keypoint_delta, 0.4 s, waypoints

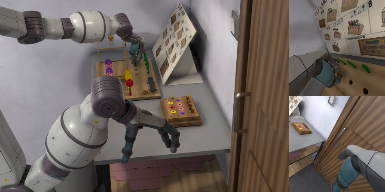R -15 810 1117, 0 100 0, 91 0 42, 119, tips 21 -13 152, 30 130 154, 6 130 155. L -81 1015 2178, -14 99 7, -52 -1 -86, 8, tips 21 -44 153, 33 -72 155, 9 -73 155. Base. Camera 1068, -2 49 87, 100 3 0

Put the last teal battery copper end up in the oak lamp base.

R500500500 L500499500505499507496499493t501493499i499505499m500504498 B500500500
